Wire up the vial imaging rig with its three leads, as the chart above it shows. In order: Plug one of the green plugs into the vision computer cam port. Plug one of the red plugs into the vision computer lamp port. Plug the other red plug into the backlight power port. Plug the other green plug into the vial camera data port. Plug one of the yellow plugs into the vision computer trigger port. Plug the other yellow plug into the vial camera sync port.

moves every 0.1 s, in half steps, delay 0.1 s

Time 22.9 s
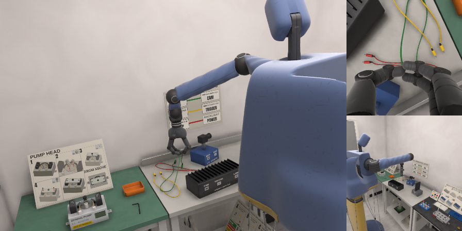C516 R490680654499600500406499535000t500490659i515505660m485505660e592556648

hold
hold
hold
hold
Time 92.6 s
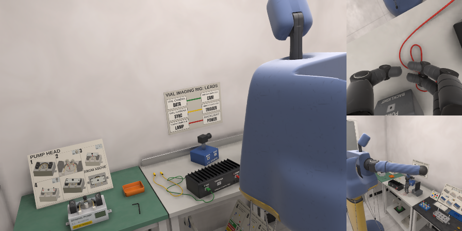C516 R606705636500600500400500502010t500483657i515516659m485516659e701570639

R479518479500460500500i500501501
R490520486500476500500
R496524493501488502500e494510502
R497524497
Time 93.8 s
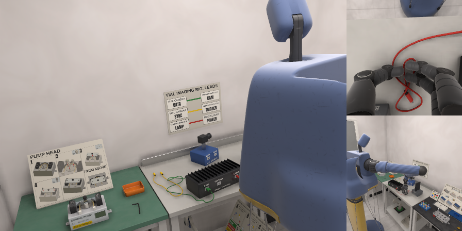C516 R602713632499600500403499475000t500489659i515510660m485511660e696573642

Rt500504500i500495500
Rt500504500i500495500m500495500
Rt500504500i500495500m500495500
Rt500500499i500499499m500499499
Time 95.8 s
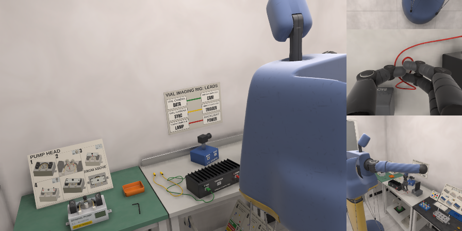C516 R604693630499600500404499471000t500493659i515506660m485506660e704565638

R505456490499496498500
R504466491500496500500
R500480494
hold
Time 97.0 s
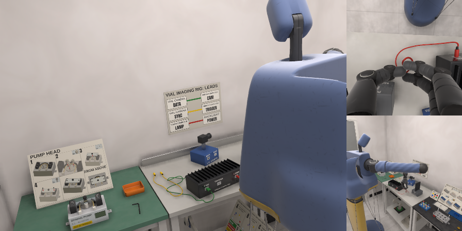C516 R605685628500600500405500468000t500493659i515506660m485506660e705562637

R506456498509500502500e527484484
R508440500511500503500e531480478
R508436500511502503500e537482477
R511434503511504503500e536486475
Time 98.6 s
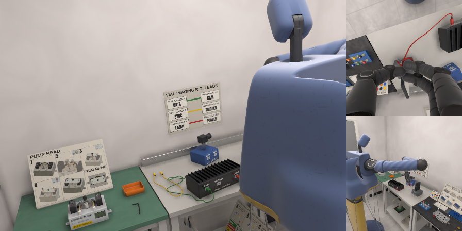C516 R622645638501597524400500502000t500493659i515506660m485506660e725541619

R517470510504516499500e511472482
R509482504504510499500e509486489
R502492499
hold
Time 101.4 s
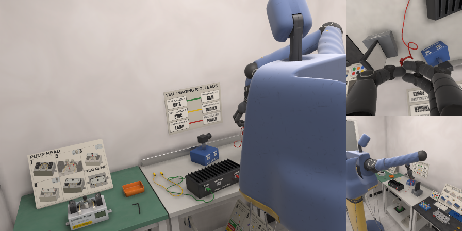C516 R589651670489591540401491493000t500493659i515506660m485506660e696530635

R471516579501498502500e484528517
R473516579e489542518
R477518578e483542520
R479518577500500500500e481542520
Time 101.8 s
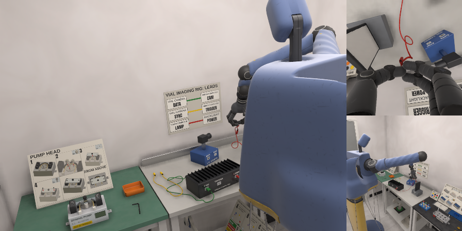C516 R582656689488591539401491492000t500493659i515506660m485506660e690535639

R481516572498502501500e483550520
R487514562496502499500e489558518
R492510552496502499500e486540515
R495510547496502499500
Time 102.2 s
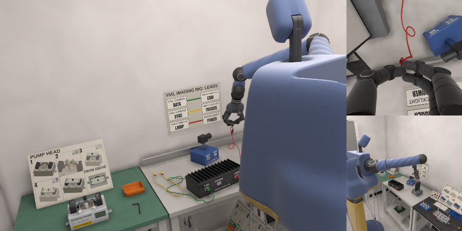C516 R579660704490593536401491494000t500493659i515506660m485506660e686544643

R494510545496502499500
R494510545493502498500
R496510545493502498500
R499512546491502498500
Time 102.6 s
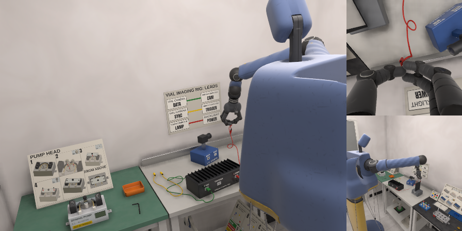C516 R578662713491595531400492495000t500493659i515506660m485506660e679545646

R501512546491502498500
R499510546491502498500e454506515
R500510544491504496500
R498510544491504496500
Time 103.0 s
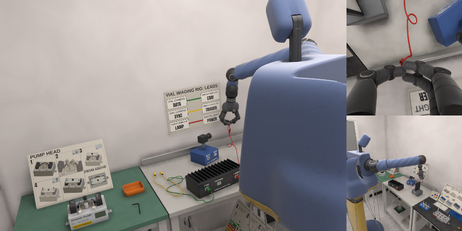C516 R578666724493597523400494498000t500493659i515506660m485506660e670546649

R498510544493502498500
R500508542493502498500
R499508534493502498500
R499502519
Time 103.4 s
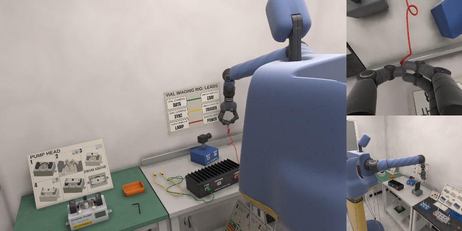C516 R578669733495598517400495500000t500493659i515506660m485506660e661549651

R499498504
hold
hold
hold
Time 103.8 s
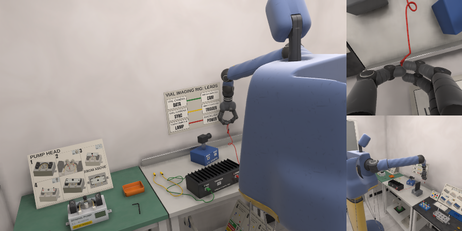C516 R578669735495599517400495500000t500493659i515506660m485506660e660549652

hold
hold
hold
hold
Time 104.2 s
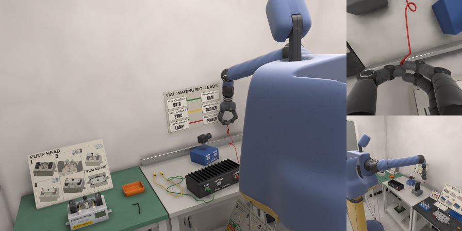C516 R578669735496598517400496500000t500493659i515506660m485506660e660549652

R499516488493500498500
R496536480486500496500
R495552476484500494500e447528511
R493554475484500494500
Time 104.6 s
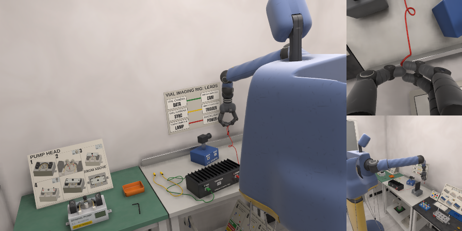C516 R578675732497599510400497500000t500493659i515506660m485506660e654552653

R494550471484500496500
R497542470489500497500
R502534470
R499526469
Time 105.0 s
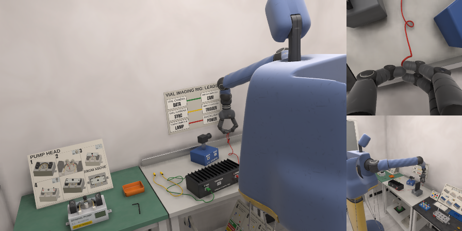C516 R577686726500600500400500500000t500493659i515506660m485506660e650558654

R501526466
R499526467498500501500
R498524465
R498524463
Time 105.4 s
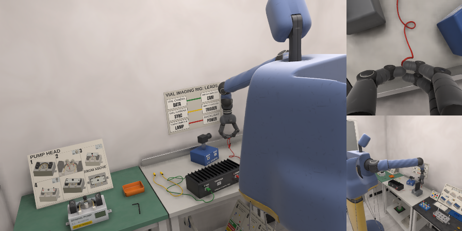C516 R577693720500600500400500500000t500493659i515506660m485506660e652561654

R499524461
R501526460e508512500
R501528462
R499530467
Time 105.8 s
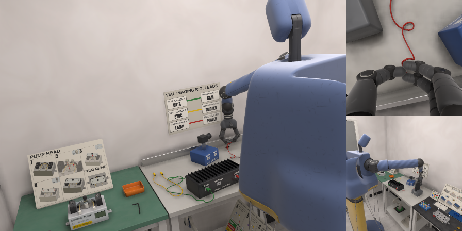C516 R577699712500600500400500500000t500493659i515506660m485506660e655563654

R499532469
R498534473
R499532475
R500526479
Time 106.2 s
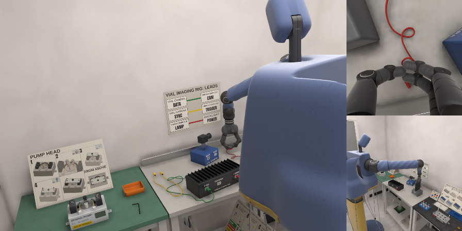C516 R577706707500600500400500500000t500493659i515506660m485506660e656567654

R500512485t500503496i500498497m500499498
Rt500492499i500509499m500509500
R499498496t500484501i500516500m500516501
Rt500482502i500517501m500517502
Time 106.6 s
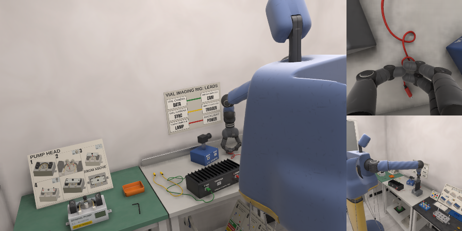C516 R577709705500600500400500500000t500490657i515509659m485509659e657568654

Rt500489501i500512501
Ri500505501m500505500
Ri500501500
hold
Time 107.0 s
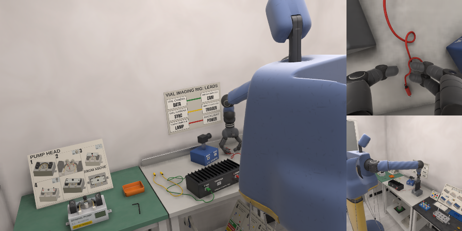C516 R577710705500600500400500500025t500476659i515523660m485523660e657568654

hold
R499492498t500502500
R499478498t500504499i500499499m500498499
R500462500t500502500i500498500m500498500
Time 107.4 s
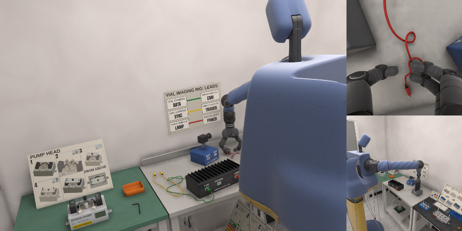C516 R577708705500600500400500500023t500477659i515523660m485523660e657567654

R499456517502498499500t500502499m500498499
R497460538500496500500t500504498i500496499m500496499e474484503
R495472556500492500500t500499500i500500501m500500501e460494505
R494482564500492500500m500500501e450500506
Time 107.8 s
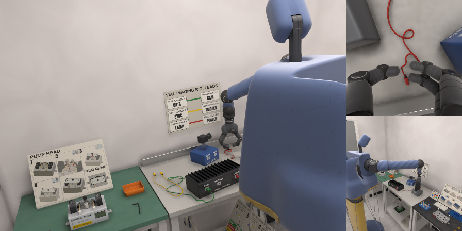C516 R577701711500600500400500498018t500480657i515520659m485520659e654564654

R496492551500494500500i500501501e454506505
R497492534502496499500t500499501e468510503
R500492515
R501494502
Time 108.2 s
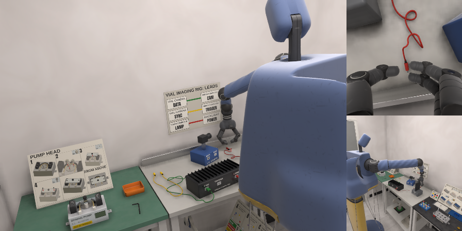C516 R576700721500600500400500494021t500477658i515521660m485520660e649564655

hold
hold
hold
hold
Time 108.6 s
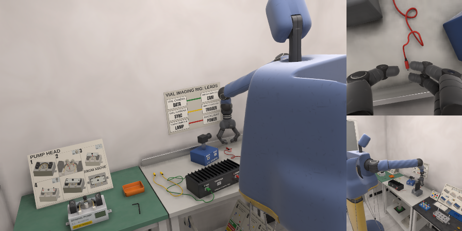C516 R576700721500600500400500494021t500478659i515521660m485520660e649564655

hold
R501498498
hold
R499496498
hold
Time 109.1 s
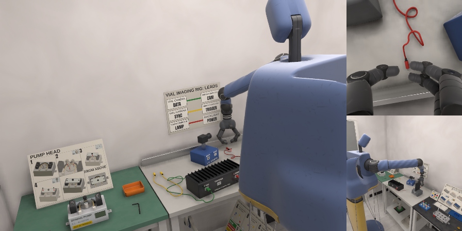C516 R576700721500600500400500494021t500478659i515521660m485520660e649564655

hold
R498510492500484500500e490522501
R495524489500468500500e488532501
R494534487500460500500
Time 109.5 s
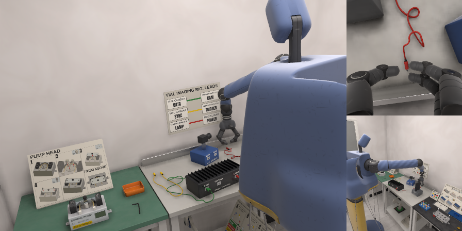C516 R575703720500600500402500482021t500478659i515521660m485520660e648566655

R493534490500460500500
R495534489500468500500
R498528492500482500500
R498524494
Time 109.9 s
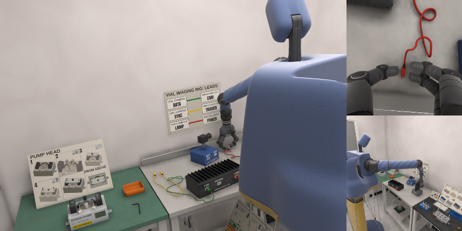C516 R574710719500600499408500461021t500478659i515521660m485520660e645569655

R499520496t500505500i500495500m500496500
R501510498m500495500
R501502498t500505500i500495500m500495500
Rt500503500i500495500m500495500
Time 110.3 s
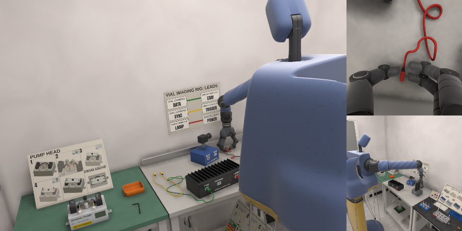C516 R574713719500600500408500460012t500482658i515516660m485516660e645571655

Rt500503500i500495500m500495500
hold
Rt500503501i500496501m500496501
Rt500498500i500496500m500501500
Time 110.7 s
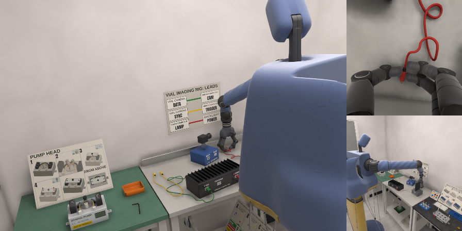C516 R574713719500600500408500460005t500484659i515512660m485512660e645571655

Rt500498500i500495500
Ri500495500m500502500
Ri500495500
Ri500496501
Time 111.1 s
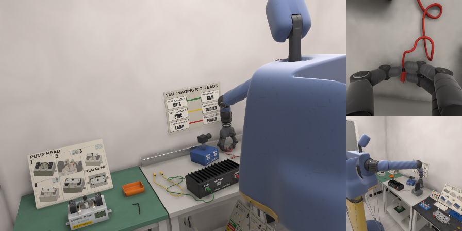C516 R574713719500600500408500460005t500483658i515507660m485513659e645571655

Ri500496501
Rt500504499i500499499m500498499
Rt500509496i500495497m500494497
Rt500514493i500491494m500489495
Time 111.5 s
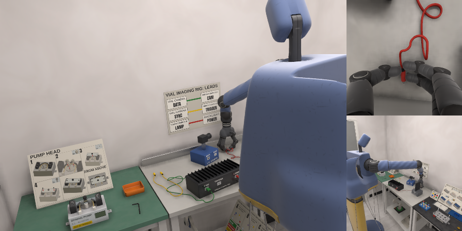C516 R574713719500600500408500460003t500484658i515505659m485513659e645571655

R501498496t500514492i500490494m500489495
R501478496m500489495
R501458496t500512494m500490496
R499450498t500509496i500494497m500492497
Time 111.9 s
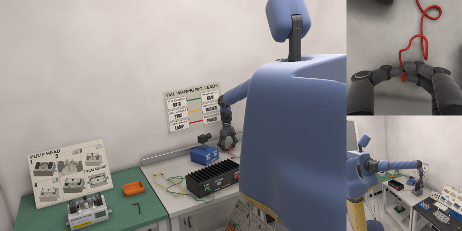C516 R574710719500600500408500460000t500486657i515504659m485513659e646569655

R499456496t500507497i500495498m500493498
R499474496
Rm500493497
hold
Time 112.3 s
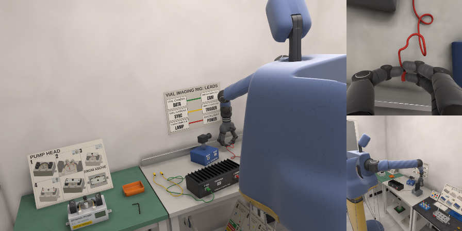C516 R574704719500600500408500460000t500486658i515504659m485512660e648566655

Rt500508496i500494497m500492496
R500494494
R500488477502498499500t500509495i500493496m500491496
R500482456504496501500
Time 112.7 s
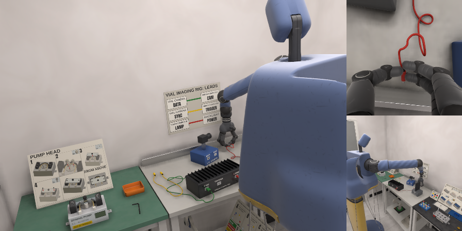C516 R574704718500600500408500460000t500486658i515504660m485512660e649566655

R501478431514496504500t500510494i500492495
R503478412523496508500t500511494m500490495e587480485
R504480401532494511500
R501484398537494514500
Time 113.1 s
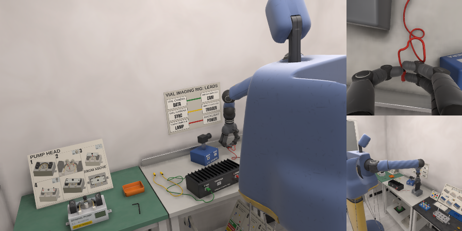C516 R575700702495599516410503457000t500486658i515504660m485512660e667561651

R502490391540496515500i500491495
R505496382540498517500t500513492i500490494m500488494e579522479
R514500375536500517500e570526477
R522500375527500515500t500514492i500489494e563530480
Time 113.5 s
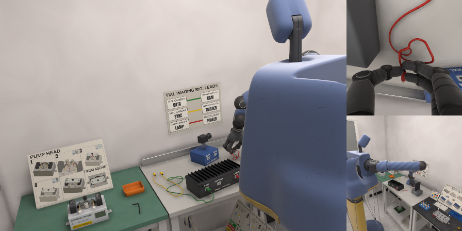C516 R577698675483587546410505457000t500486658i515504660m485512660e683564647

R531504378517502510500i500489493m500487493e551534481
R542500386508504506500t500514491e545522483
R555500396498506501500e553528476
R572502404486506496500e578546461
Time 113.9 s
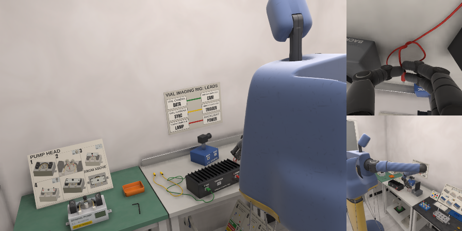C516 R585699654481584550409504459000t500486659i515504660m485512660e693569643

R587498427476508490500e589534455
R603498453469508486500e588504451
R611496480460508485500
R614502504452508485500
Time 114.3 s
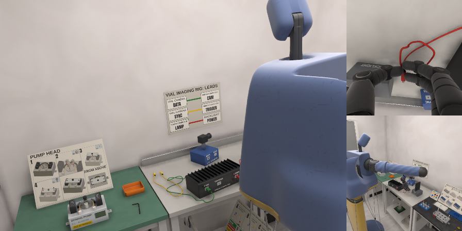C516 R609699643492595529407503464000t500486659i515504660m485512660e712572633

R605502526454506486500
R586510537466506491500
R558514541480504495500
R533514536t500514492i500490494m500488494e514498492
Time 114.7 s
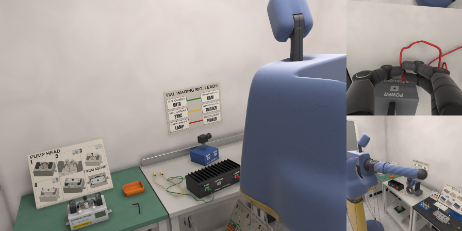C516 R625702649496600509406500467000t500486659i515504660m485512660e724571624

R515510523t500511494i500492495m500490495
R505502509
hold
R499496498
